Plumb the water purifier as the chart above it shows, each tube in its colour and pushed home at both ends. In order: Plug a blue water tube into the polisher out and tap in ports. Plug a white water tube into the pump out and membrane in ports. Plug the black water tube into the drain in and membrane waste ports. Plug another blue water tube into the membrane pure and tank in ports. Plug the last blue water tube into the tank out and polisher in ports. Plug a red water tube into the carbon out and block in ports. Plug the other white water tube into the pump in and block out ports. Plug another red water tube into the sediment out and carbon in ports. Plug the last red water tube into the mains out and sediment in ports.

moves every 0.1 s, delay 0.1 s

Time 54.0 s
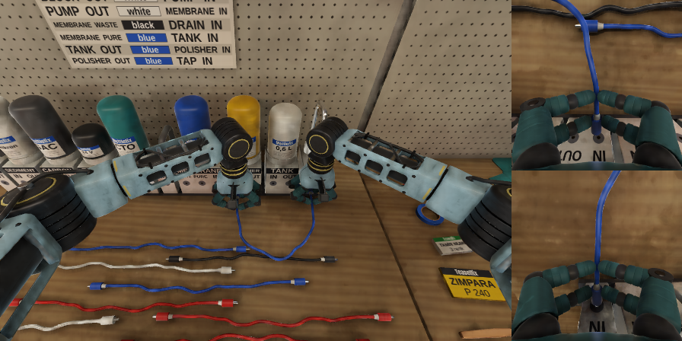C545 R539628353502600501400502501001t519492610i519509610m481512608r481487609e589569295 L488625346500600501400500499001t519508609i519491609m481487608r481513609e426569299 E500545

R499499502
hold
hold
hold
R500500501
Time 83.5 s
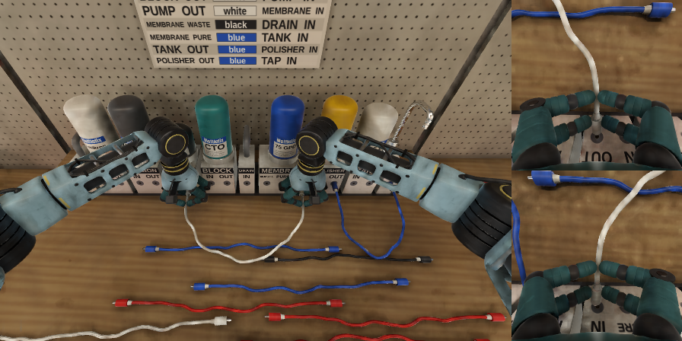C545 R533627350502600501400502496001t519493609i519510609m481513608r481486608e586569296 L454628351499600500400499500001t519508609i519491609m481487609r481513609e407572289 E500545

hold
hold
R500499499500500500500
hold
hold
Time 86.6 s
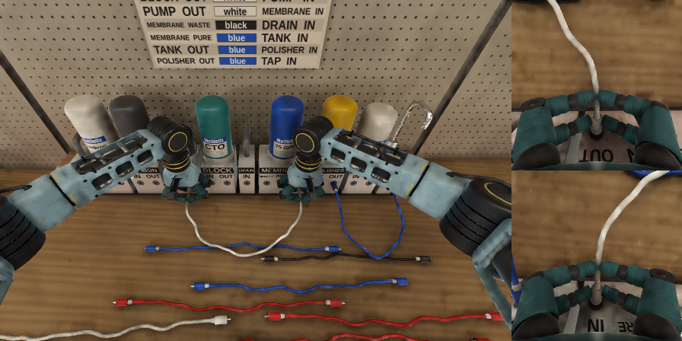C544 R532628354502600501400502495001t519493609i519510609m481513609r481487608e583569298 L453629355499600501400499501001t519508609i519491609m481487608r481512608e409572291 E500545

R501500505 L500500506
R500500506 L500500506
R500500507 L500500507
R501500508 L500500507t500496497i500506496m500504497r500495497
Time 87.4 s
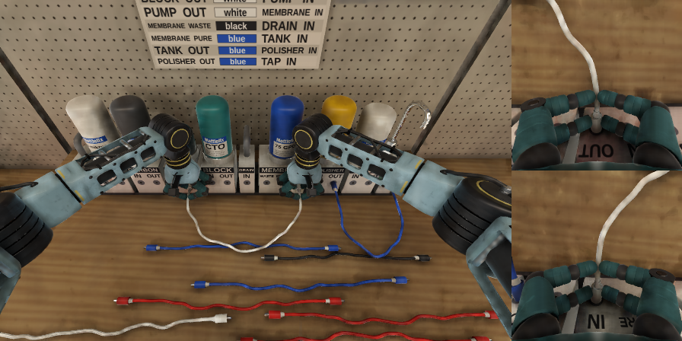C544 R532628357502600502400502495001t519493609i519510609m481513609r481488608e581569300 L453629358499600501400499501001t519508610i519491609m481487608r481512608e411572293 E500545

hold
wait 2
R500500502 L500500502
R500500501 L500500501
R500500499 L500500499
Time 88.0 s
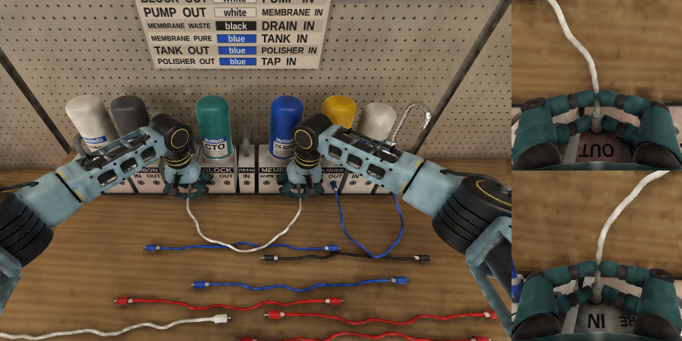C544 R532628357502600502400502495001t519493609i519510609m481513609r481488608e581569300 L453629358499600502400499501001t519508610i519491609m481487608r481513608e411572293 E500545

R500500498 L500500497
R500500496 L500500496
R500500495 L500500495
R500500495
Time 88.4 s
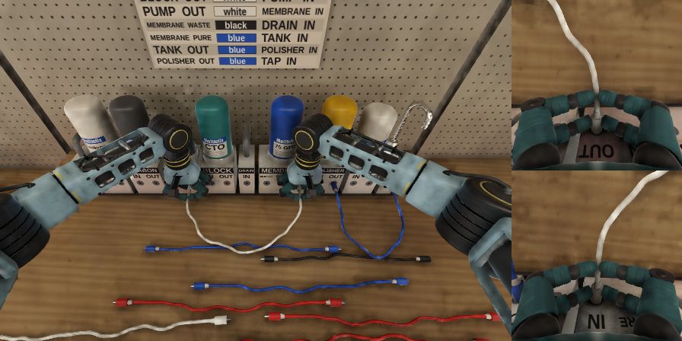C544 R532628356502600502400502495001t519493609i519510609m481513608r481488608e582569298 L453629357499600502400499501001t519508610i519491609m481487608r481513608e410572292 E500545

hold
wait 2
R500500497t500503497i500494496m500495497r500505497 L500500497t500498498i500504497m500502499r500497499
R500500498t500498499i500500498m500499499r500501499 L500500498t500503499i500499499m500499500r500501500
Rt500491499i500506499m500504500r500496500 Lt500508500i500493500m500496501r500504501
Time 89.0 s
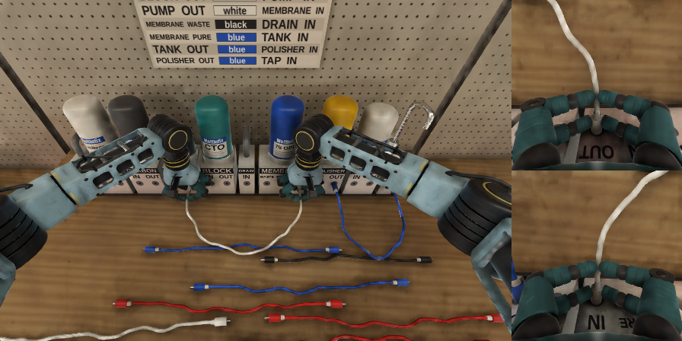C545 R532627355502600501400502495001t519493609i519510609m481513608r481488608e583569297 L453628355499600501400499501001t519508610i519491609m481487608r481513608e409572290 E500545

Rt500490500i500508500m500505501r500495501 Lt500509500i500491500m500495501r500505501
Rt500491500i500508500m500506501r500495501 Li500492500m500495501r500505501
Ri500504500 Lm500497501
Rt500498500i500502500m500502500
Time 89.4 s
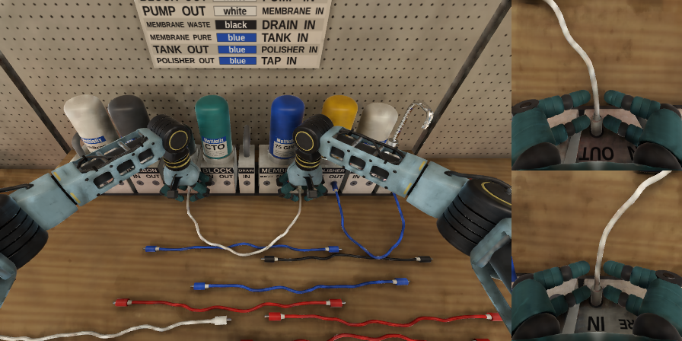C545 R532628355502600501400502495017t519483609i519516609m481517609r481483609e582569298 L453629356499600501400499501017t519517609i519484609m481483609r481517609e410572291 E500545

hold
Rm500499500
R500498499t500499500i500501500m500501500r500499500 L500498499t500501500i500499500m500499500r500501500
R500492498500501500500e500494502 L501492499
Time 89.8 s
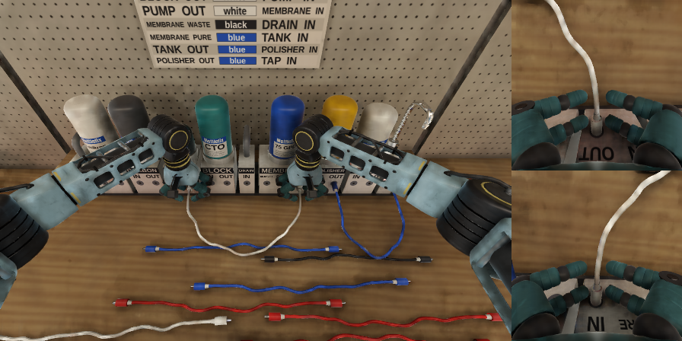C545 R532628355502600501400502495020t519481609i519518609m481518609r481482609e582569298 L453629356499600501400499501020t519518609i519481609m481482609r481518609e410572291 E500545

R501484498500503500500i500502500r500498500 L501484498501499500500t500502500i500499500m500498500r500502500e498491502
R501476495500506500500t500499500m500501500 L502476495501497500500r500501500
R503470491500509500500 L504472491500494500500
R509470484499513500500 L508472483499489500500
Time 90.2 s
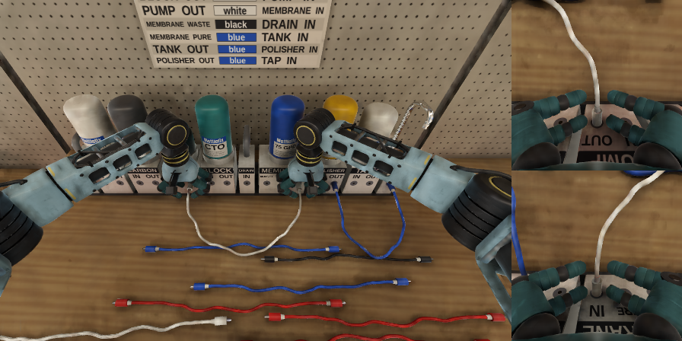C545 R532623354502600501400502499023t519480609i519520609m481520609r481480609e583567298 L454624355499600502400499499023t519520610i519481610m481480609r481520609e409570291 E500545

R516472477498517500500 L513475475498485499500
R524478472497520500500 L517480470498481499500
R528483469498521500500 L520485468498479500500
R530490469498521500500 L522491470498478500500
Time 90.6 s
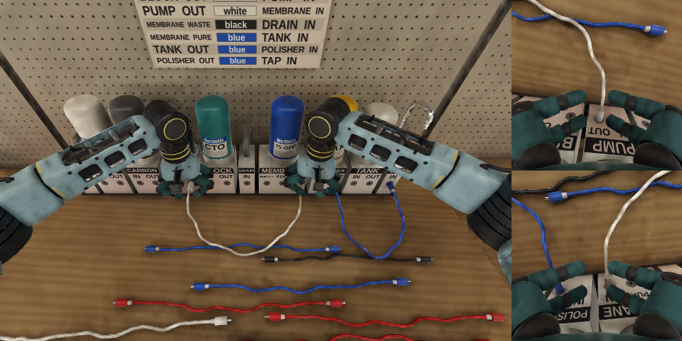C545 R537614347502600500401502517024t519480609i519520609m481520609r481480609e590564296 L458616348500600501401500483023t519520610i519480610m481480609r481520609e407568290 E500545

R530495471499520500500 L523495473498479500500
R532499475499520500500 L524499476499479499500
R533501477499520500500 L524500478499480499500
R535501479499521500500 L525501480499480500500
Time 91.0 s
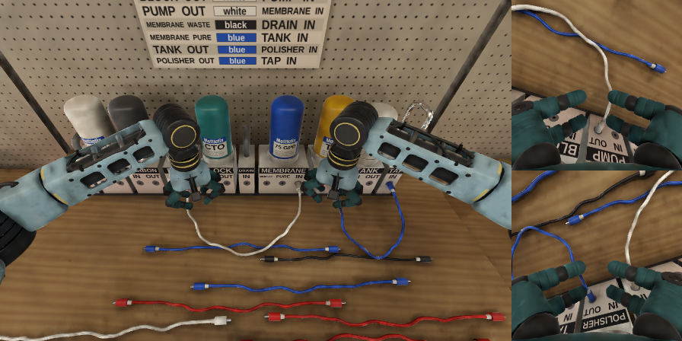C545 R546613339501600499408502538024t519480609i519520609m481520609r481480609e601564289 L465615340500600499408500460023t519520610i519480610m481480609r481520609e407569290 E500545

R537502479499521500500i500499500r500501500 L527501481499480500500m500501500
R538503481499520500500 L530501482500480500500
R538504482499520500500 L532501482500480500500
R537503483499520500500 L533502483500480499500e520505508
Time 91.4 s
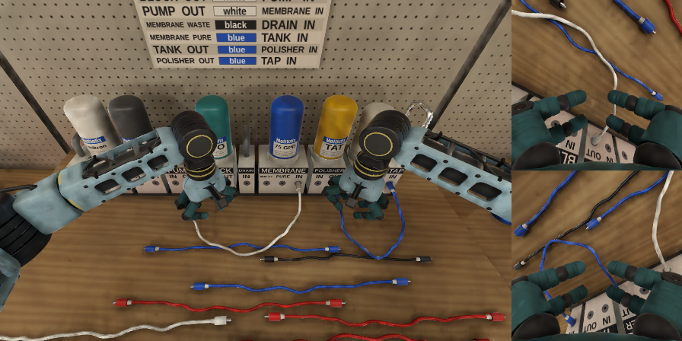C545 R559614332501600498420502561023t519480609i519519609m481520609r481480609e612564278 L475615333500600499421499439023t519520610i519480610m481481609r481520609e412572292 E500545

R536502484499521500500t500501500m500499500 L533503484500479499500t500499500r500499500e521505508
R534502483499521500500 L532505485500479499500
R533502483500520500500 L531505486500480500500
R532501483500520499500 L530505486500480500500
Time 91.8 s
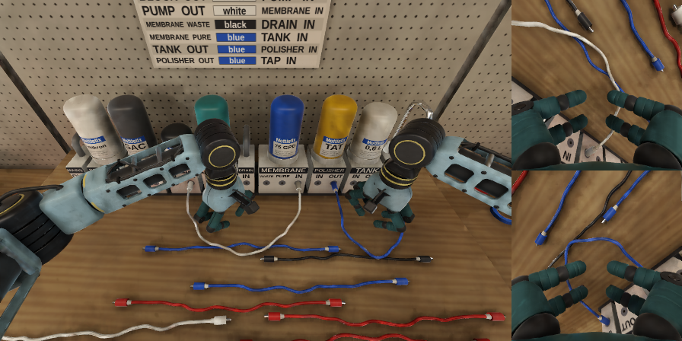C545 R569614328500600498434502575022t519481609i519519609m481519609r481481609e617563271 L484616329500600499435499424022t519519610i519480610m481481609r481519609e417573294 E500545

R532501484500520499500 L530504486500480500500i500501500
R531503485499520499500 L529504485500480499500
R530506485499520500500 L529505484500480499500
R528510485500520500500 L529508483501480499500
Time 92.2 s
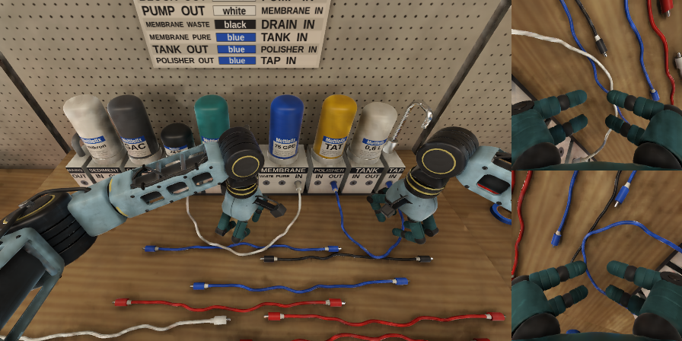C544 R579615323500600498453502588022t519481609i519519609m481519609r481481609e622560263 L494618325500600499454499411022t519519609i519481609m481481609r481519609e424576296 E500545

R526513485500520500500 L528511483501480499500t500499500m500501500
R525517485500520500500 L528515484500480500500
R525520486500521500500 L528517485500480499500
R525522486500521499500 L528519486500480499500
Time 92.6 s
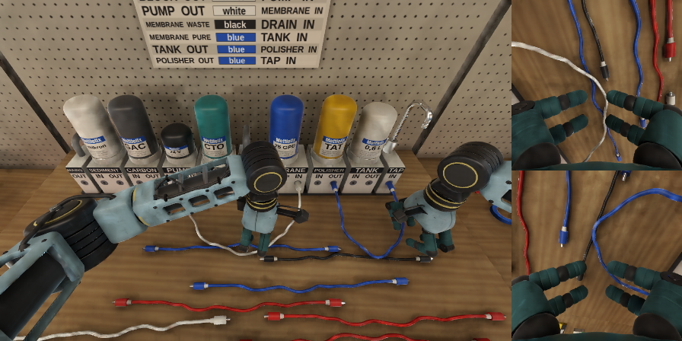C544 R587620319499600498473502596022t519481609i519519609m481519609r481481609e625558255 L504622320501600499475499403021t519518609i519481609m481481609r481519609e432579296 E500545

R524523487500520499500m500499500r500501500 L527521486501481499500r500499500
R520520489500517499500i500499500 L523519487500483500500
R516516491500513500500 L518515490500487500500
R510509494500508500500 L511509494500491499500
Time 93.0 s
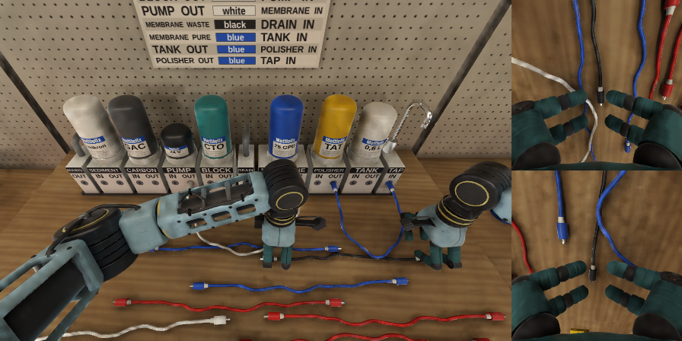C544 R594627315499600498494502600022t519481609i519519609m481518609r481481609e626557249 L512628316501600499495499400020t519518609i519481609m481482609r481518609e439583295 E500545

hold
Rm500501500
L499500499501500500500
L499499499
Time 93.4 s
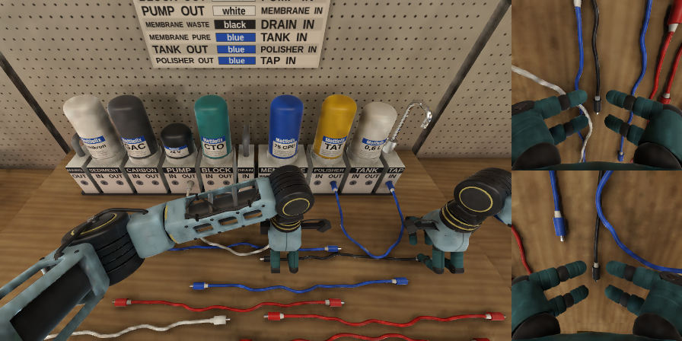C544 R596629314499600498499502600021t519481609i519518609m481518609r481482609e627556248 L514630315502600499501499400020t519518609i519481609m481482609r481518609e442585294 E500545

hold
hold
hold
R497499500 L498500499
hold
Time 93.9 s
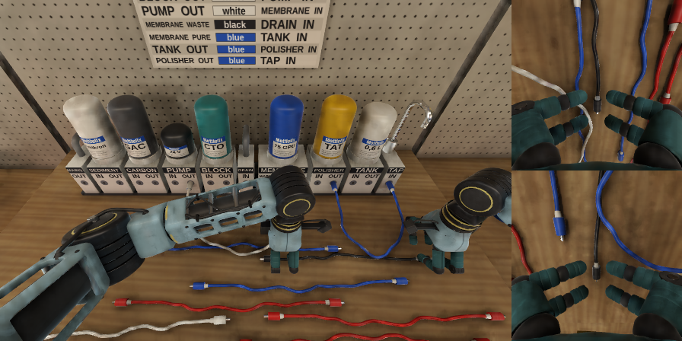C544 R596629314499600498499502600021t519481609i519518609m481519609r481482609e627556248 L514630315501600500501500400020t519518609i519481609m481482609r481518609e442585294 E500545

hold
hold
hold
R499502498 L499501499
R498504497 L499504498
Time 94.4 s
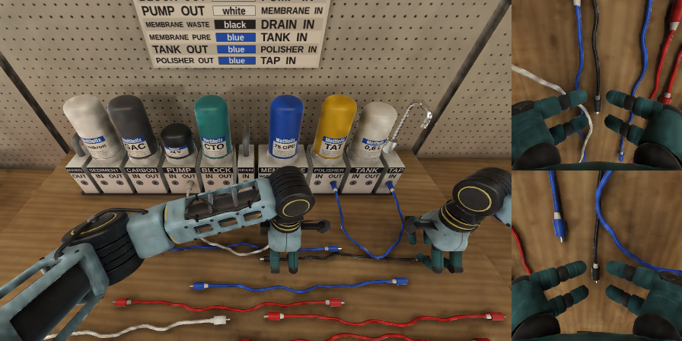C544 R596629315499600498499502600021t519481609i519518609m481519609r481482609e627557248 L514630315501600500501500400020t519518609i519481609m481482609r481518609e441585294 E500545

R498508497 L499509497500501500500
R497511498 L499512496
R497513498 L499514497
R497514498 L499514497499501499500e499502499
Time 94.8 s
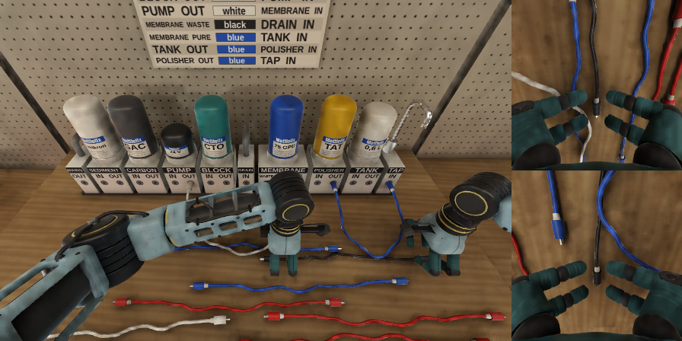C544 R595632314499600498499502600021t519481609i519518609m481519609r481482609e627557248 L514633314501600500500500400020t519518609i519481609m481482609r481518609e441586294 E500545

R498514498 L499515497
R499514498 L499515497
R499514498 L499515498
R498514499 L499514499
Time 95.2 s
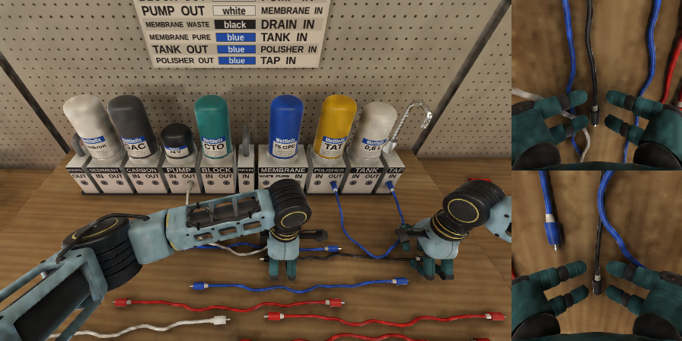C544 R595636314499600498499502600021t519481609i519518609m481519609r481482609e626558249 L514638314502600499499499400020t519518609i519481609m481482609r481518609e441587293 E500545

R498512499 L498512500
R498509500 L498510500
R499505499
R499502499
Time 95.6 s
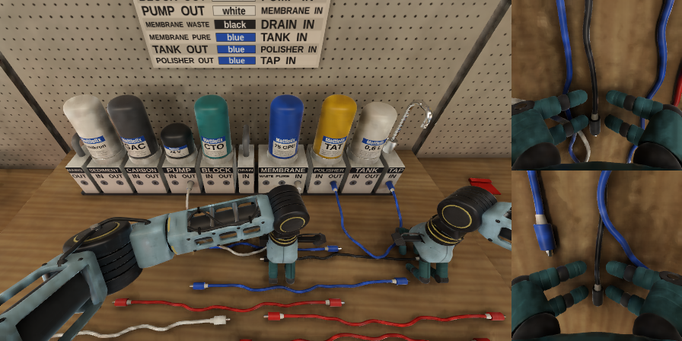C544 R594640314499600498499502600021t519481609i519518609m481519609r481482609e626560250 L514641314502600499499499400020t519518609i519482609m481482609r481518609e441588292 E500545

hold
Li500501500
hold
Rt500500501m500499501
Rt500505500i500496500m500495500r500505500 Lt500495500i500505500m500505500r500495500
hold
Rt500505500i500495500m500495500 Lt500495500i500505500
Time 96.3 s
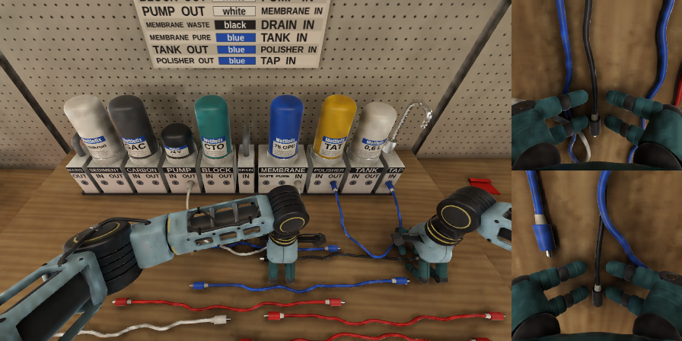C544 R595640314499600498499502600020t519482609i519518609m481518609r481482609e626560251 L514641314502600499499499400018t519517609i519483609m481482609r481517609e441588293 E500545

Rt500505501i500496501m500496501r500504501 L499502499t500495500i500505500m500505500r500495500
Rt500504501i500496501m500501501r500499501 Lt500495500i500505500m500499500r500501500
Rt500505500i500495500 Lt500495500i500505500
Rt500505500i500495500r500499500 Lt500495500i500505500
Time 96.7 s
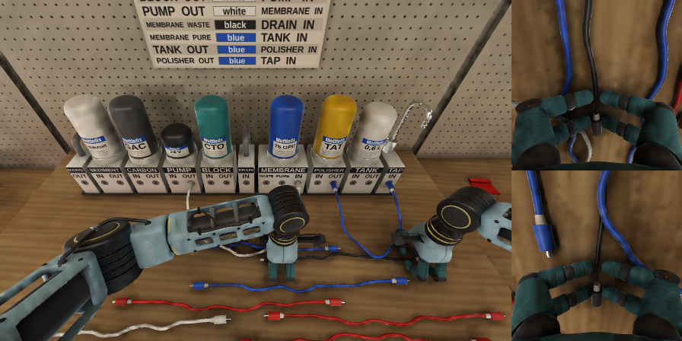C544 R595640314499600498499502600008t519489609i519513609m481514609r481486609e626560251 L514642314502600499499499400005t519510609i519489609m481486609r481513609e441588293 E500545

Rt500505500i500495500
Rt500505500i500495500 Lt500499500i500501500m500501500r500499500
Rt500501499i500499499m500499499r500501499 Lt500498498i500504497m500504498r500496498
Rt500502498i500496497m500495498r500504498 Li500505497m500505498r500495498
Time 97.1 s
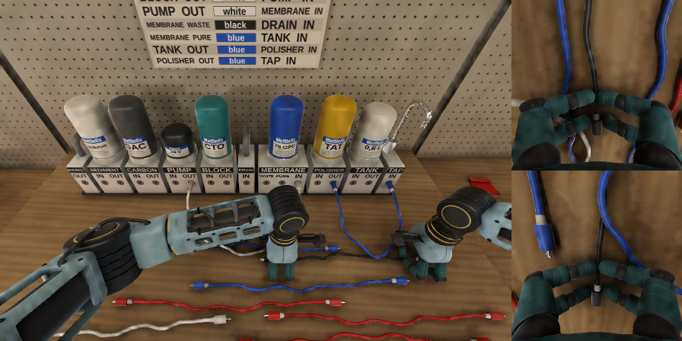C544 R595640314498600498499502600001t519493610i519510610m481516609r481485609e626560251 L514642314502600499499499400002t519508609i519490609m481484608r481514609e441588293 E500545

Rt500503497i500495496m500494497r500505497 Lt500497498
Rr500505498
hold
hold
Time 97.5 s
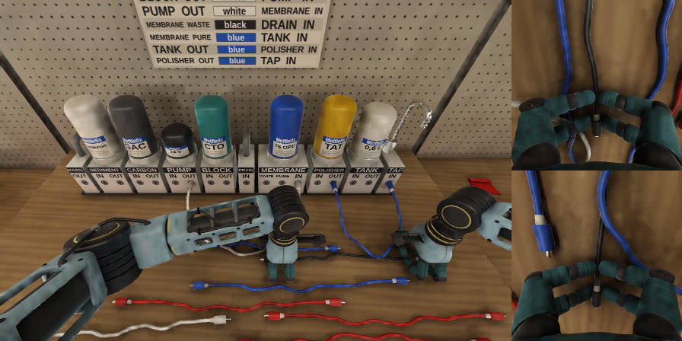C544 R595640314498600498499502600001t519492609i519510609m481513608r481487608e626560251 L514642314502600499499499400001t519508609i519491609m481486608r481513608e441588293 E500545

R500499499 L499499499
R500496499 L499496499
R500493498 L500493498
R500490496 L500490497
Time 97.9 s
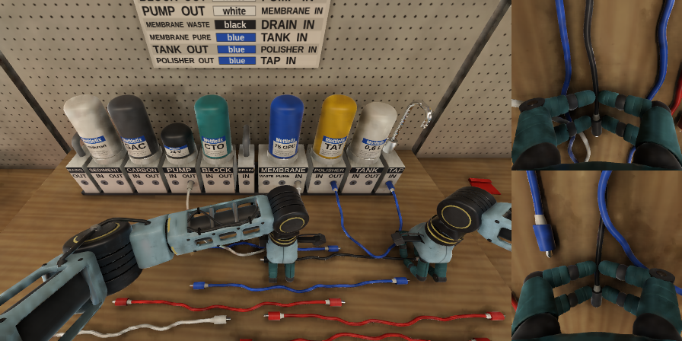C544 R595640314498600498499502600001t519492609i519510609m481513608r481487608e626560250 L514641314502600499499499400001t519508609i519491609m481486608r481513608e441588292 E500545

R500489493 L500489493
R499490490 L500490489
R498490486 L499491485
R498490483 L498491483
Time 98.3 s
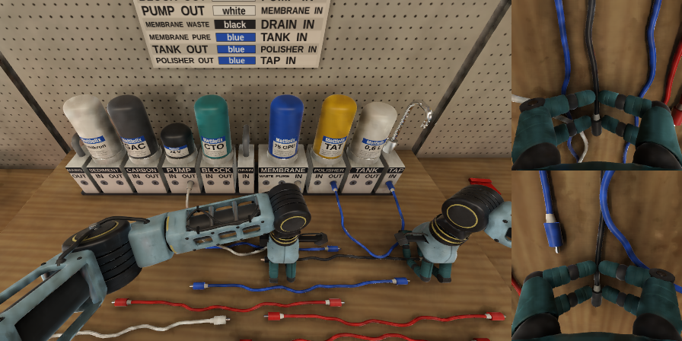C544 R595637312499600498499502600001t519492609i519510609m481513608r481487609e627558248 L514638312502600499499499400001t519508609i519491609m481486608r481513608e441588293 E500545

R498488483 L498489483
R499487485 L499487485
R499489489 L500488489
R499493493
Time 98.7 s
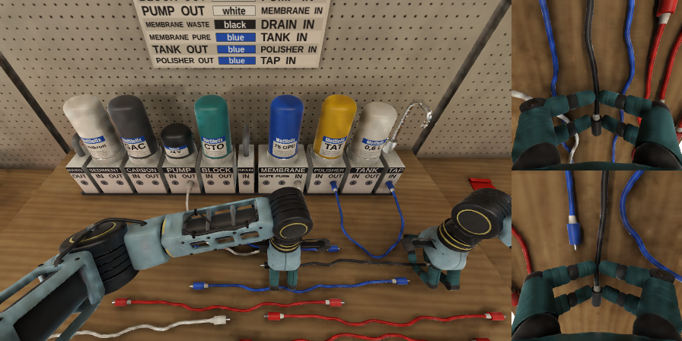C544 R595634308499600498499502600001t519492609i519510609m481513608r481487609e628555244 L514635308502600499499499400001t519508609i519491609m481486608r481513608e440588292 E500545

R499496497
hold
hold
hold
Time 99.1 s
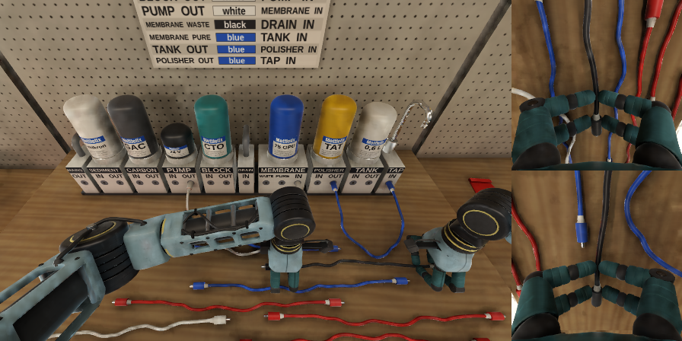C544 R595632306499600498499502600001t519492609i519510609m481513608r481487609e628554243 L514633306502600499499499400001t519508609i519491609m481486608r481513608e440588293 E500545

R494495500500498500500 L497494500500502500500
R489490501500495500500 L496489501500505500500
R482483504500490500500 L494482503500509500500
R477478506500487500500 L492477504500513500500
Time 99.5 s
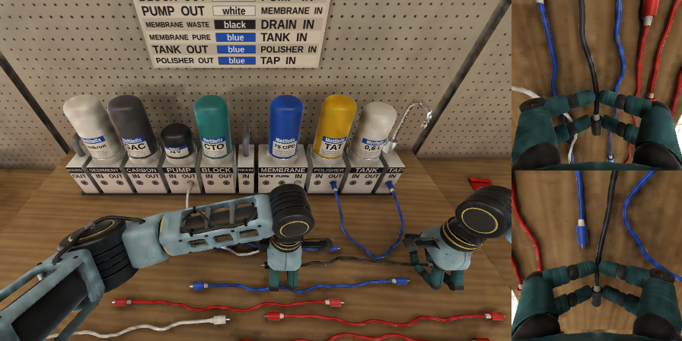C544 R593631307499600498496502600001t519492609i519510609m481513608r481487609e628554243 L514631307502600499496499400001t519508609i519491609m481486608r481513608e439587293 E500545

R474475507501484500500 L491474506501515500500
R473474507501483500500 L490473507500516500500e493477511
R473474507500483500500 L491474509500517501500e492472513
R473476508500483500500 L491477510500517501500e493473512
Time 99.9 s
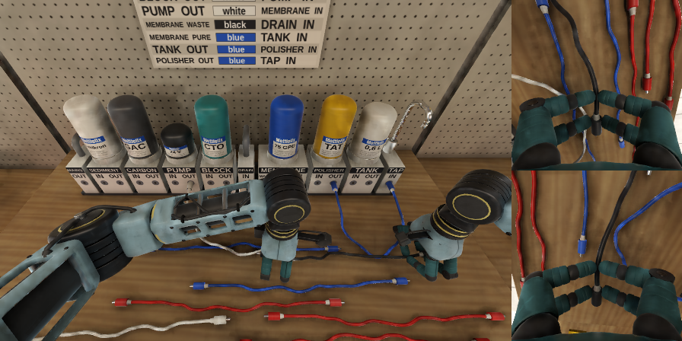C544 R585623309499600498479502598001t519492609i519510609m481513608r481487609e627555246 L511624309502600499480499402001t519508609i519491609m481486608r481513608e438583295 E500545

R472479509500483500500e495505523 L491480511500518500500
R472482510500482500500 L490483512500517500500
R472484512500481500500 L490485513500518500500
R472486513500481500500 L490487513500518500500
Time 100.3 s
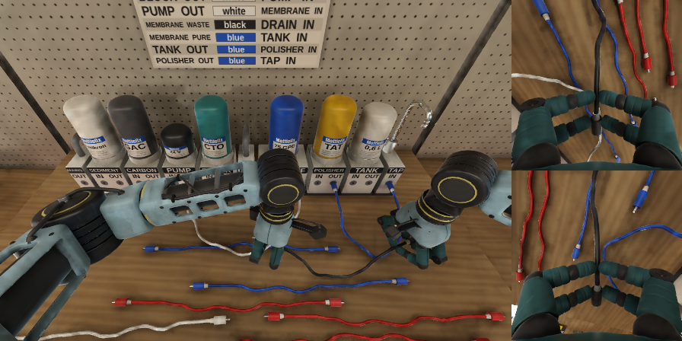C544 R577617312500600498461502592001t519492609i519510609m481513608r481487608e626557253 L508617313501600499461499408001t519508609i519491609m481486608r481513608e435576298 E500545

R472487514500481500500 L490488515500518501500
R472488514500481500500 L490488516500519501500
R473488514501481500500 L490489517501519501500
R474489514501481499500 L490489517501519500500
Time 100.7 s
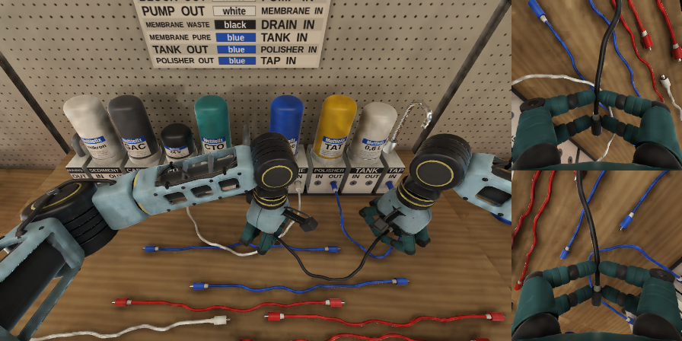C544 R569613316500600497442502582001t519492609i519510609m481513608r481487608e622559262 L505614318500600499443499418001t519508609i519491609m481486608r481513608e433572299 E500545

R474490515501481499500 L490491518501519500500
R474491515501480499500 L489492519501519500500
R475492516501480500500 L489494520501519501500
R476493515501481500500 L489496520501520501500
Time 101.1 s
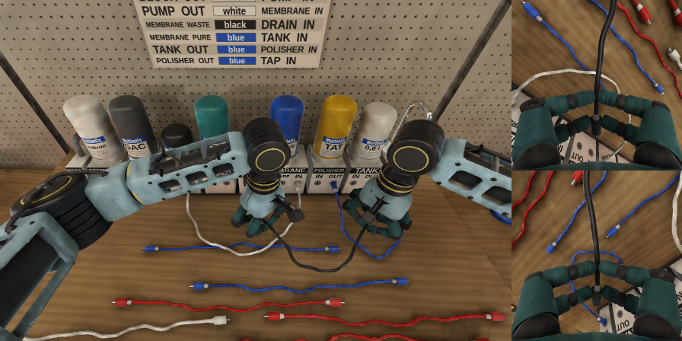C544 R561610321501600498426502567001t519492609i519510609m481513608r481487608e618561271 L502611324500600499427499432001t519508609i519491609m481486608r481513608e432569300 E500545

R477496516501481500500 L490497520501520500500
R478498516501482500500 L490499520500520500500
R479500517501481500500 L490502520500520500500
R480502518501481500500 L490505520501520500500
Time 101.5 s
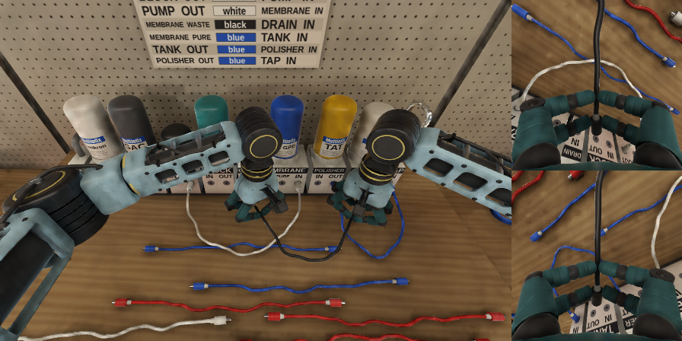C545 R554609328502600499412502548001t519492609i519510609m481513608r481487608e611563279 L499610332499600500412499452001t519508609i519491609m481486608r481513608e431567300 E500545

R481504518501481500500 L490509520501520500500
R481506517501482499500 L491513519501520500500
R482508517502483499500 L491516519501520500500
R483509517502484500500 L491518519501519500500
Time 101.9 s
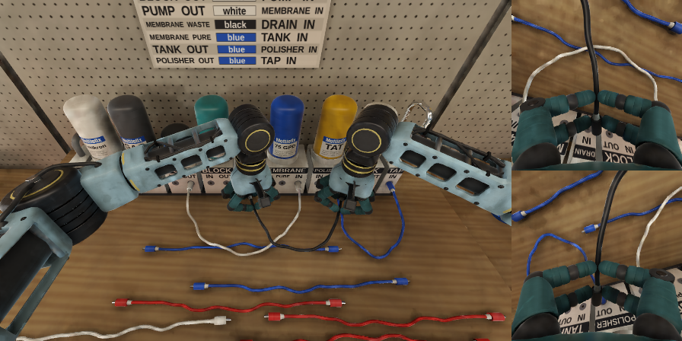C545 R549610333502600500405502531001t519492609i519510609m481513608r481487608e607564284 L497613338499600500405499470001t519508609i519491609m481486608r481513608e430567300 E500545

R485510517501485500500 L491519520501518500500
R487509516501486500500 L492521520501516500500
R489509515501488500500 L493523521501514500500
R491509514501490500500 L493524520501512500500
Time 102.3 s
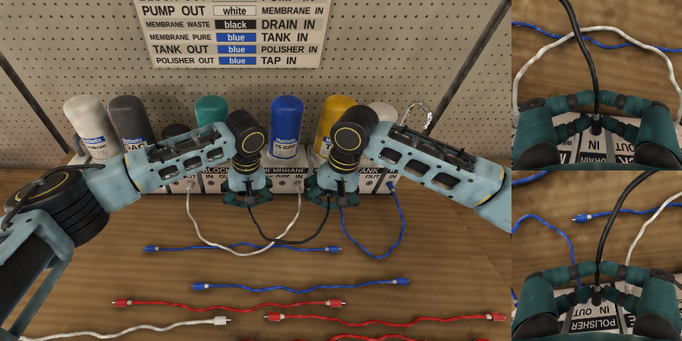C545 R544614340502600501401502513001t519492609i519510609m481513608r481487608e600565289 L494621345499600501400499491001t519508609i519491609m481486608r481513608e432568300 E500545

R493508511501492500500 L494522518501509500500
R495507508 L495519515501507500500
R497504505501497500500 L497512509
L498506504
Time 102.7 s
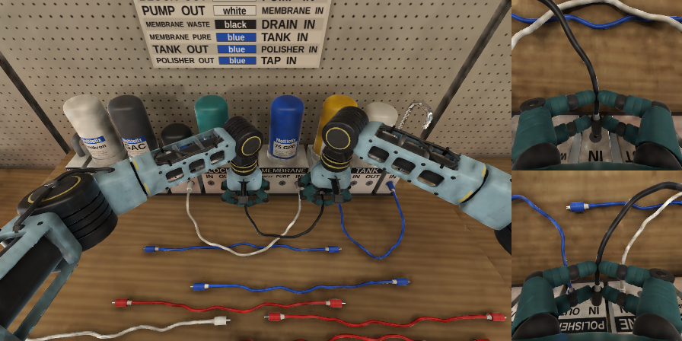C545 R543616343502600501400502507001t519492609i519510609m481513608r481487608e598566290 L493627350499600501400499500001t519508609i519491609m481486608r481513608e434570300 E500545

hold
hold
hold
L500500500
L501501502
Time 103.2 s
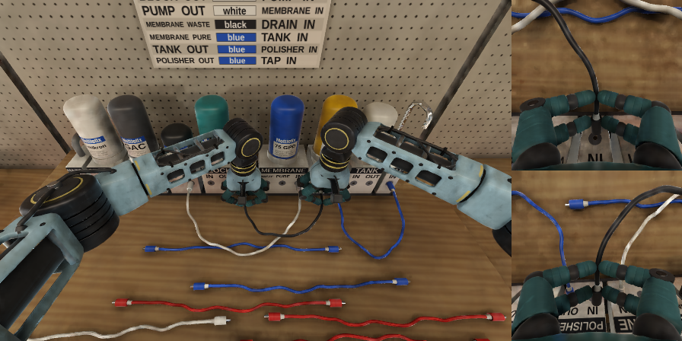C545 R543617343502600502400502506001t519492609i519510609m481513608r481487608e597566291 L492628351499600501400499501001t519508609i519491609m481486608r481513608e434570300 E500545

L502500503
L501499504
L501499504
L500499504
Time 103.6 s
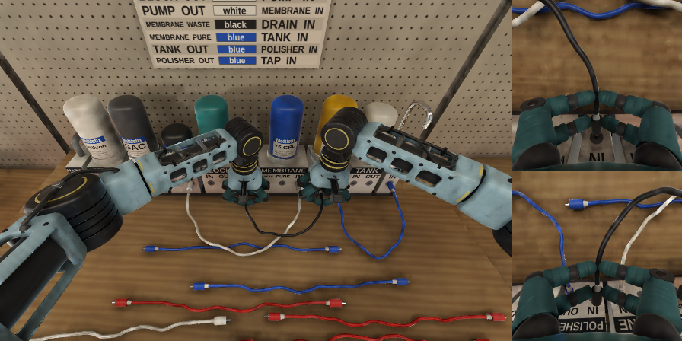C545 R543617343502600502400502506001t519492609i519510609m481513608r481487608e597566291 L493628353499600501400499501001t519508609i519491609m481486608r481513608e436570300 E500545

L500499504
L500499503
hold
hold
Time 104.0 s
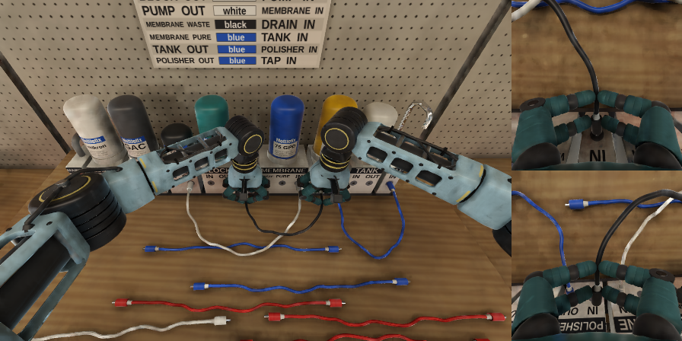C545 R543617343502600502400502506001t519492609i519510609m481513608r481487608e597566291 L493628354499600501400499501001t519508609i519491609m481486608r481513608e437570300 E500545

hold
R499500499 L500499501i500505497m500504498r500496498
L500499502t500496497i500506496m500505497r500494497
L500499503
L500499504i500507496m500505497
L499499505
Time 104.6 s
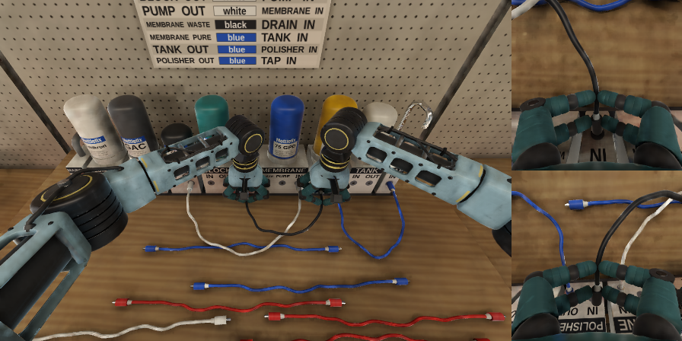C544 R543617344502600502400502506001t519492609i519510609m481513608r481487608e597566291 L493628355499600501400499501001t519508609i519491609m481487608r481512608e438570300 E500545

L499499505
L499499506t500495497
L499500506m500505497
L499500507
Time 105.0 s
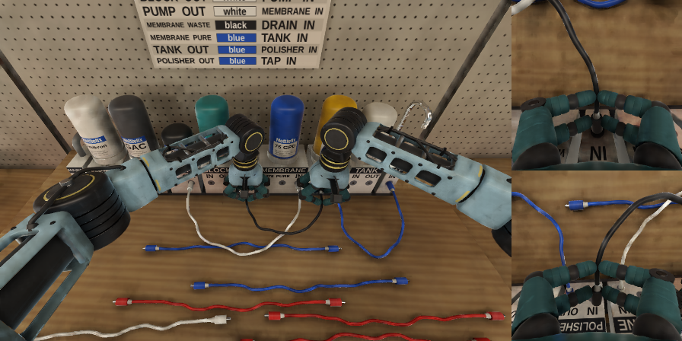C544 R543617344502600502400502506001t519492609i519510609m481513608r481487608e597566291 L493628356499600502400499501001t519508609i519491609m481487608r481512609e439569301 E500545

L499500507
hold
L499500504
Li500507495
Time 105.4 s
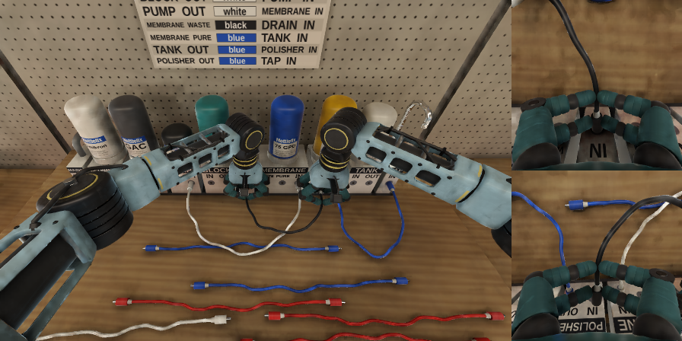C544 R543617344502600502400502506001t519492609i519510609m481513608r481487608e597566292 L493628358499600502400499501000t519508609i519491609m481488607r481512608e440569301 E500545

hold
hold
L500500501
L500500499
L500500498
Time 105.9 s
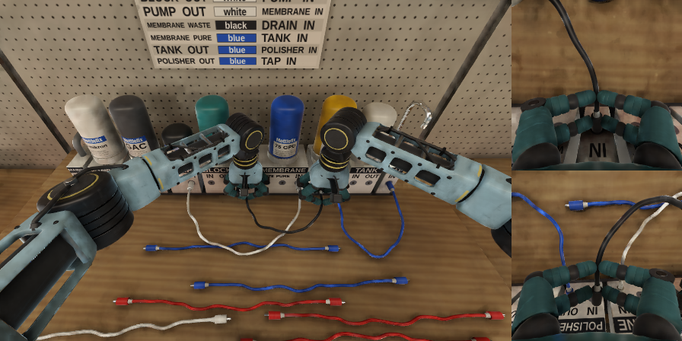C544 R543617344502600502400502506001t519492609i519510609m481513608r481487608e597566292 L493628358499600502400499501000t519508609i519491609m481488607r481512608e440569301 E500545

L500500497
L500500496
L500499495
L500499495
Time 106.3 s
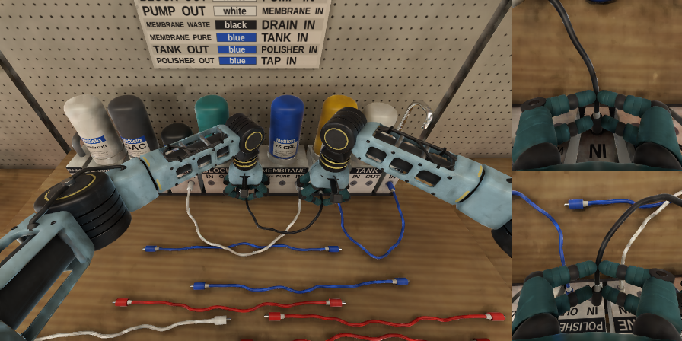C545 R543617344502600502400502506001t519492609i519510609m481513608r481487608e597566291 L493628356499600502400499501000t519508609i519491609m481488607r481512608e439569300 E500545

hold
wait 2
L500500497
L500500499t500499498i500503497m500502499r500497498
Lt500505499i500496499m500497501r500502499
